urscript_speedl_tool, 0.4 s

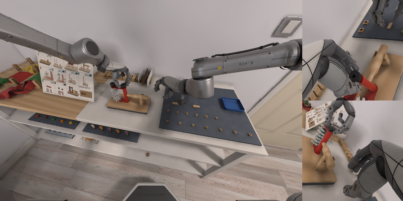R 53 396 440, -28 91 31, -62 -42 66, 40, tips 14 23 134, 26 79 135, 7 79 136, -11 43 71. L -154 368 482, 0 100 0, -73 0 -68, 25, tips 15 -28 135, 26 -68 136, 7 -69 136, -11 -44 71. Base. Head 0 46. Camera 530, 0 72 70, 100 0 0

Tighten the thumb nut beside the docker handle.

speedl(in_tool([0.000, 0.000, 0.000, 0.00, 0.00, 0.00]), a=5) # right
rq_move(157) # right
set_thumb([0.000, 0.000, 0.000]) # right
set_index([0.000, 0.000, 0.000]) # right
set_middle([0.000, 0.000, 0.000]) # right
set_ring([0.000, 0.000, 0.000]) # right
speedl(in_tool([0.000, 0.000, 0.000, 0.00, 0.00, 0.00]), a=5) # left
rq_move(238) # left
set_thumb([0.005, -0.038, -0.010]) # left
set_index([-0.002, 0.016, -0.004]) # left
set_middle([-0.002, 0.015, -0.005]) # left
set_ring([0.000, 0.000, -0.010]) # left
set_base([0.000, 0.000, 0.000])
set_head([0.00, 0.00])
